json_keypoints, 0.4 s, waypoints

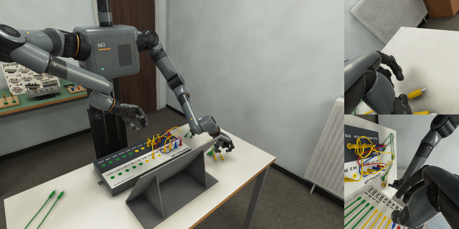R 389 -35 270, 70 24 -67, -33 94 0, 24, tips 17 27 123, 25 67 125, 6 67 125, -13 40 67. L 575 374 43, 0 0 -100, -38 -92 0, 14, tips 17 -25 108, 26 -68 109, 6 -44 75, -13 -40 67. Base. Camera 1104 -448 763, -68 57 -46, 63 77 2
{"right": {"points": [304.7, -64.0, 350.2, 395.9, -55.5, 269.6, 381.5, -14.0, 269.7], "thumb": [16.6, 26.7, 123.3], "index": [25.3, 66.9, 124.9], "middle": [5.6, 67.3, 125.0], "ring": [-13.1, 40.5, 66.7]}, "left": {"points": [574.7, 373.7, 163.1, 568.2, 358.3, 43.0, 581.4, 390.1, 43.2], "thumb": [17.5, -24.9, 107.8], "index": [25.9, -68.0, 108.9], "middle": [5.6, -43.6, 75.1], "ring": [-13.1, -40.3, 66.9]}, "base": [0.0, 0.0, 0.000]}

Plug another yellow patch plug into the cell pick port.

{"right": {"points": [305.2, -63.7, 329.9, 396.4, -55.1, 249.3, 382.0, -13.8, 249.4], "thumb": [16.6, 26.8, 123.3], "index": [25.7, 66.8, 124.9], "ring": [-13.1, 40.5, 66.6]}, "left": {"points": [575.0, 374.1, 161.9, 568.2, 358.6, 41.9, 581.5, 390.4, 42.0], "thumb": [17.1, -24.1, 107.7], "index": [25.8, -67.3, 109.0], "middle": [5.6, -43.7, 75.2], "ring": [-13.1, -40.3, 67.0]}}
